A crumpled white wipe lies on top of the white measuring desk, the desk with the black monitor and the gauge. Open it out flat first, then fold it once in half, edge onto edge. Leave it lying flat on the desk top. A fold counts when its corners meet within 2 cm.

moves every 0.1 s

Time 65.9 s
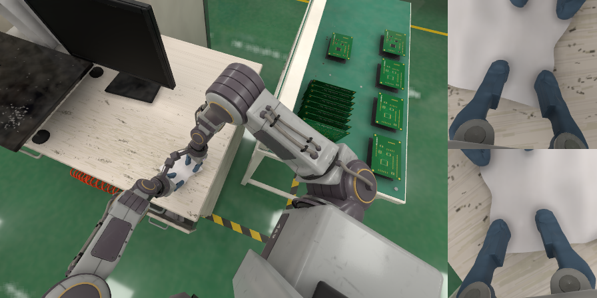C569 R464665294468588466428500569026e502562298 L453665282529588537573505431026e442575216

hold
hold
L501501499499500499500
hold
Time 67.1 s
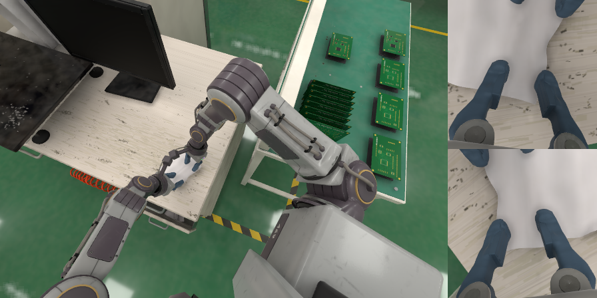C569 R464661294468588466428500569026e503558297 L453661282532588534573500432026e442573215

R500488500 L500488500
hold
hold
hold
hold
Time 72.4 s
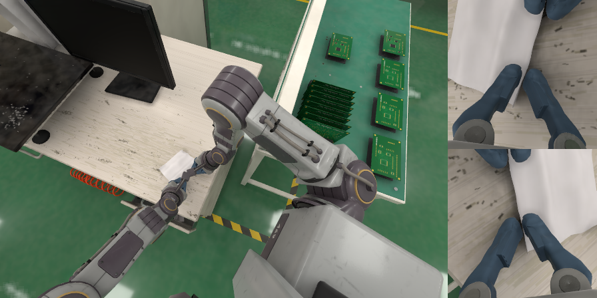C569 R468664290441580491434458562002e500560294 L457664280505580560566543438006e442570214

hold
L500500500500500500496
hold
hold
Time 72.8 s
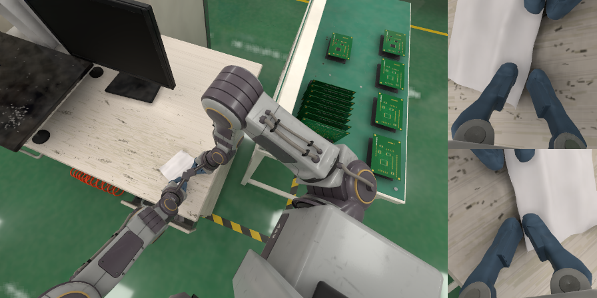C569 R468664290441580491434458562002e500560294 L457664280505580560566543438006e442570214

hold
hold
hold
hold
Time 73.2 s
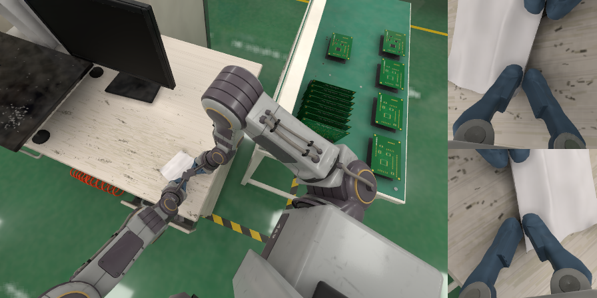C569 R468664290441580491434458562002e500560294 L457664280505580560566543438001e442570214

hold
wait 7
R501501499 L501500499
R502500498 L503500498
R505496496498500498500 L505496496498500498500
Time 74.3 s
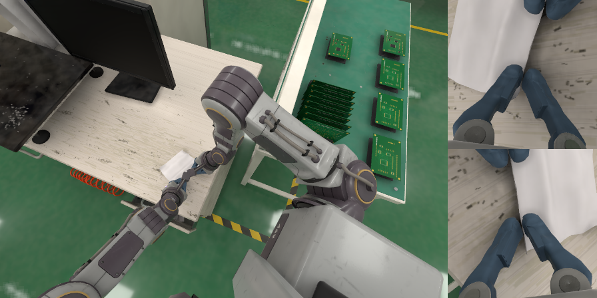C569 R468664290441580492434458562002e500560294 L457664280505580560566543438001e442570214

R506491495496500495500 L506490495495500495500
R507485494492500491500 L506485494492500491500
R506482494489500488500 L506482495489500488500
R505480495487500486500 L505480496487500486500
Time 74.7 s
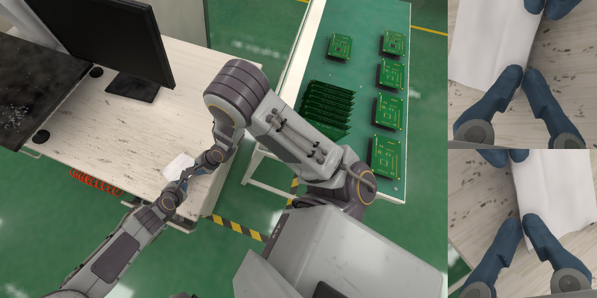C569 R470660288447584485431468565002e502554293 L459660278511583554569533435001e442566213

R503480497486500485500 L504480497486500484500
R501482500485500484500 L501482499485500484500
R499485501486500485500 L498485501486500485500
R498490502490499489500 L498490502490500489500
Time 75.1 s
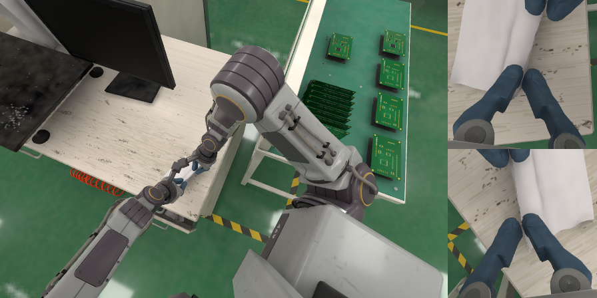C569 R471654288462588472428491569002e505549292 L459654277526588540573509432001e442563211

hold
hold
R500500500499500499500
R500500500
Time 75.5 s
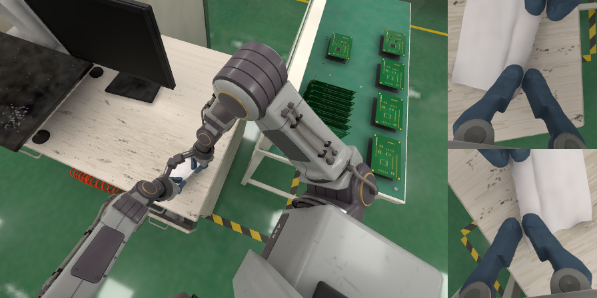C569 R471653288467588467427498568002e506548292 L459653277531588536573502432001e441563212

hold
hold
hold
hold
hold
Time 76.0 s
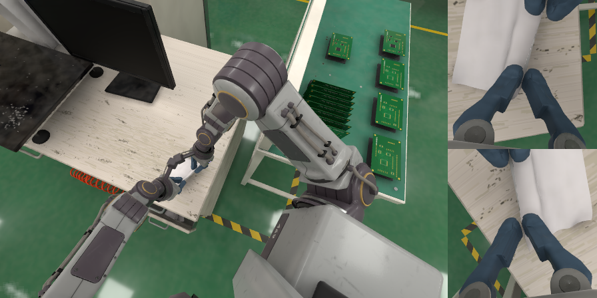C569 R471653288467588467427498569002e506548292 L459653277531588536573502432001e441563212

hold
hold
hold
hold
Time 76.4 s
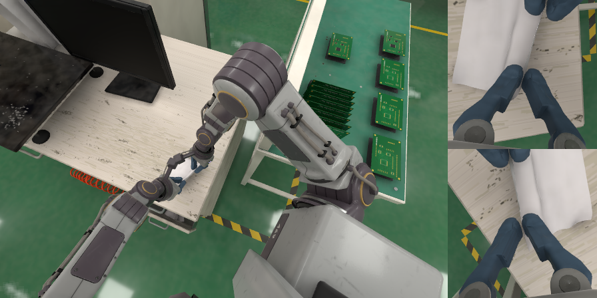C569 R470653288466588467427498569002e506548292 L459653277531588536573502432001e441563212

hold
hold
hold
hold
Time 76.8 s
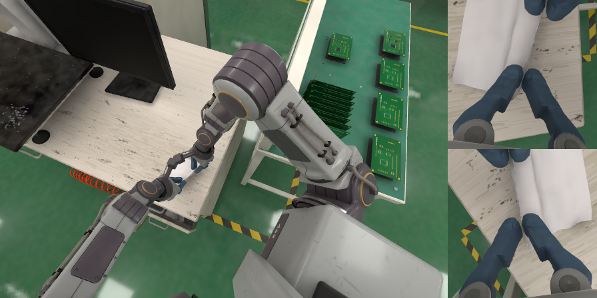C569 R470653288466588467427498569002e506548292 L459653277531588536573502432001e441563212

hold
hold
hold
hold
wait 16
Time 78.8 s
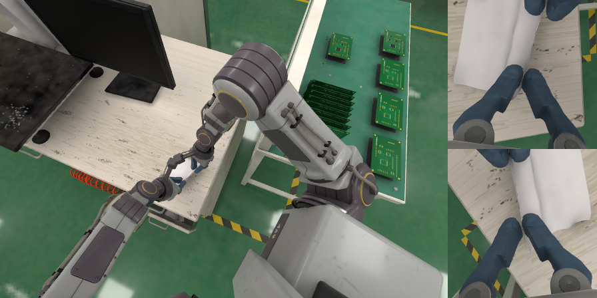C569 R470653288466588467427498569002e506548292 L459653277531588536573502432001e441563212

hold
hold
hold
hold
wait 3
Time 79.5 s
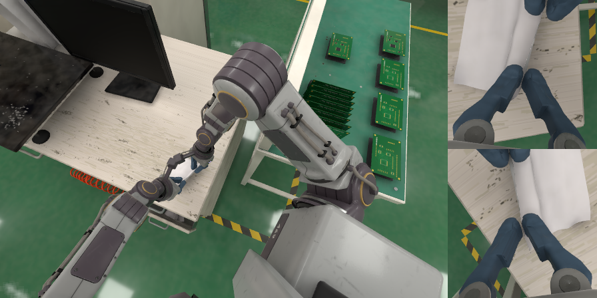C569 R470653288466588467427498569002e506548292 L459653277531588536573502432001e441563212

hold
hold
hold
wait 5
R497500502498500497500 L497499502498500498500
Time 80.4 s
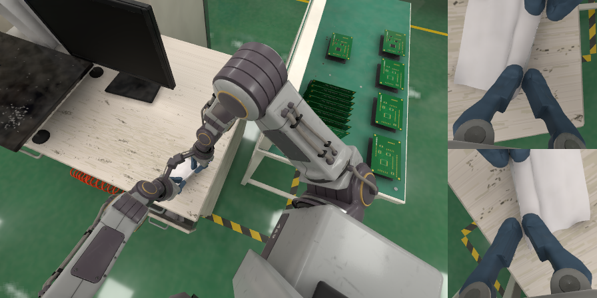C569 R470653288467588467427498569002e506548292 L459653277531588536573502432001e441563212

R494500505495500494500 L494499504496500496500
R489500508492500491500 L490499507494500493500
R486500511490500489500 L487501509492500492500
R483503512489500488500 L485503511492500491500
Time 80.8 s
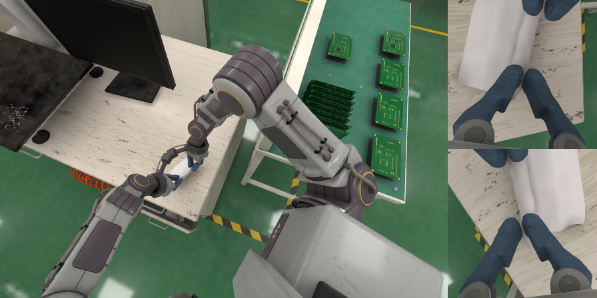C569 R468653290474588460428509568002e505551295 L457653279536588530573494432001e442566213

R482505514489500488500 L484506512492500491500
R482509515489500489500 L483509513492500492500
R482511515491500490500 L484511513493500493500
R484513514 L485513512
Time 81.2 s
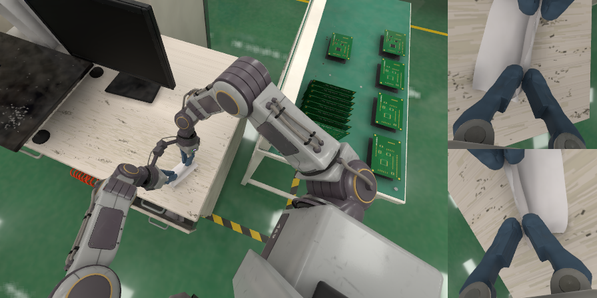C569 R461656295487585448430529565002e505562302 L451656284545587521571479433001e444576218

R485514513 L485514511
R486515511 L487515509500500499500
R488514509 L489514508
R491512507 L492512506
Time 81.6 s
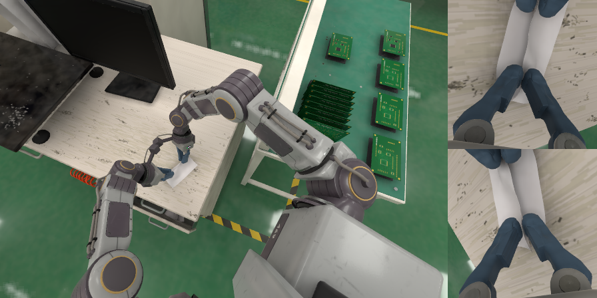C569 R457660299488584447431531565002e504572305 L446660287547586520571477433001e447586221

R494510505 L495509504
L497506502
R498503501
hold
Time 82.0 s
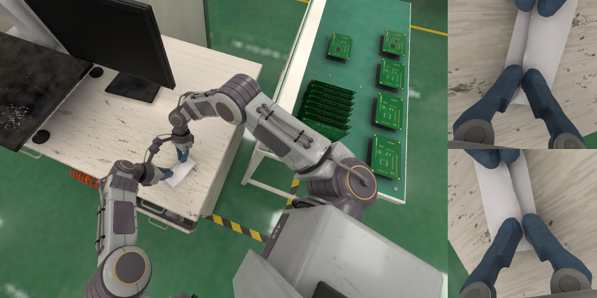C569 R455662300488584447431530565002e504575306 L445662288547586521571478433001e449591222

hold
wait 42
R499500501499500500516 L500500501500500500517
R498499501500500500500 L499500502
R497499503502500502500 L497499503501500502500
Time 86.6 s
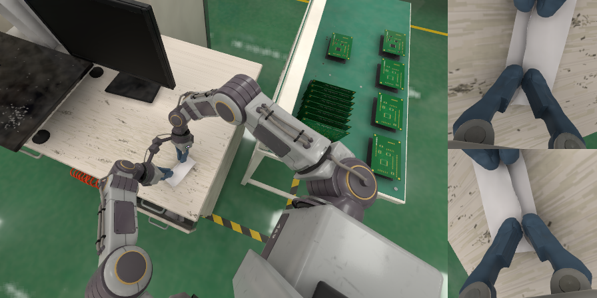C569 R455662300487584447431531565002e504576306 L445662288547586521571478433002e450591223

R496499504505500505528 L495498504503500504528
R495498504507500508500 L494498505506500506500
R494497504509500510500 L494497505507500508500
R494495505511500512500 L495496505508500508500
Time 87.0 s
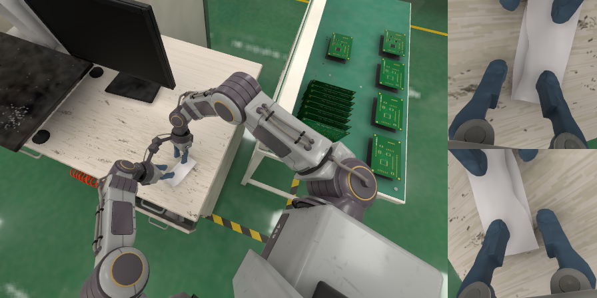C569 R454662301481586453429521567030e503572304 L444662290542587525572485432030e448589222

R495493505511500512500 L496493504508500509500
R497492504510500511500 L496492503507500508500
R499492503509500509500 L498491502506500507500
R500494501506500506500
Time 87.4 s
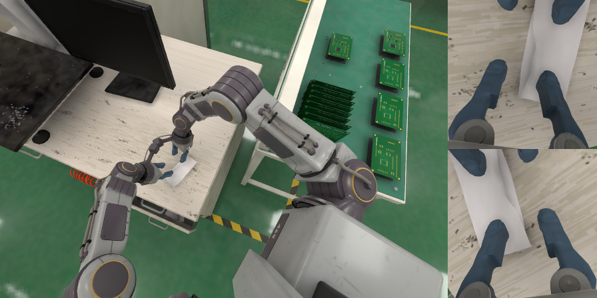C569 R452659303470588463427504568030e502565301 L443660291534588532573497431030e446582220

hold
hold
L500499500
hold
hold
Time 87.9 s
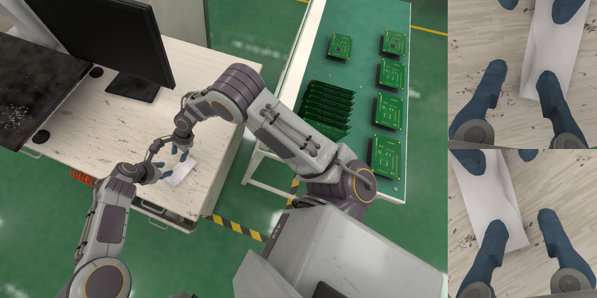C569 R452659303468588466427500568030e502563300 L442659291532588534573500431030e445580220

R500489501500500500515 L499488498500500500515
R502478503500500500540 L499477495500500500540
R508470506500500500540 L498470486500500500540
R517468510500500500540 L500469475500500500539e485462475
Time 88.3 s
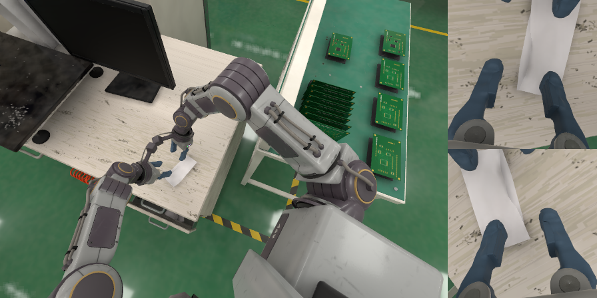C569 R453653304468588466427500568036e504559299 L442653289532588534573500431041e444574218

R526469512500500500536 L501471464
R532470514 L503472457
R534475514 L505476452
R535481513 L506480450
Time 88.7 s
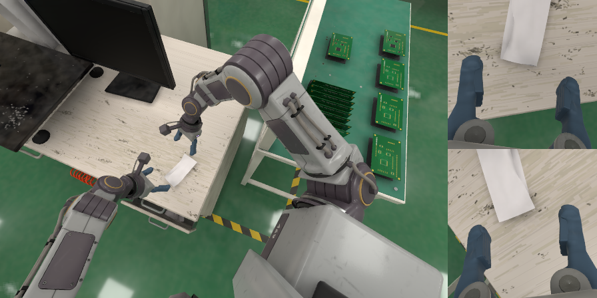C569 R462643308467588466427499569071e510549299 L442644277531588535573501432072e439561207

R535486512 L507484448
R533489511 L506486450
R523492507 L505491464
R513496504 L503495480
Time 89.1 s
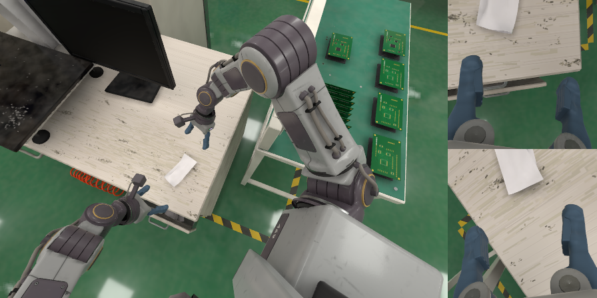C569 R473639311467588466427499569072e515544300 L444639261532588535573501432072e436551194

hold
hold
L500500499
R500500500
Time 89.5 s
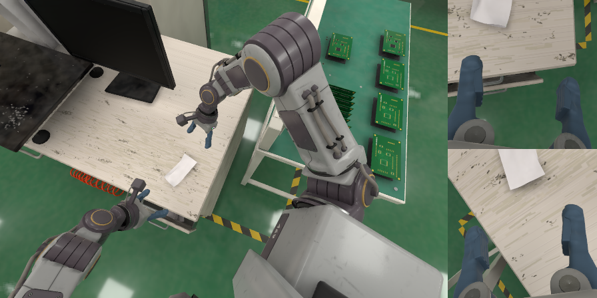C569 R474639312467588466427499568072e516544300 L444639259532588534573500431072e436551193

hold
hold
hold
hold
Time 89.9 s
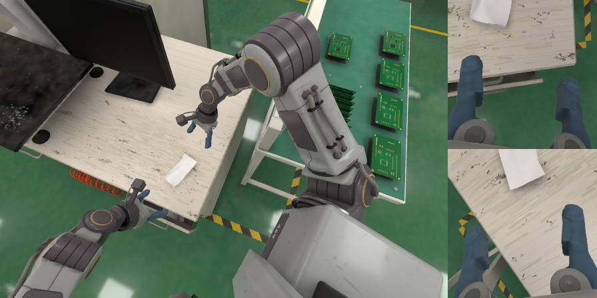C569 R474639312468588466427500568072e516544300 L444639259532588534573500431072e436550193

hold
hold
hold
hold
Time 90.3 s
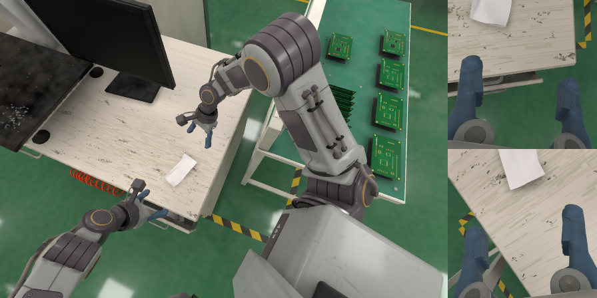C569 R474639312468588466427500568072e516544300 L444639259532588534573500431072e436551193

done
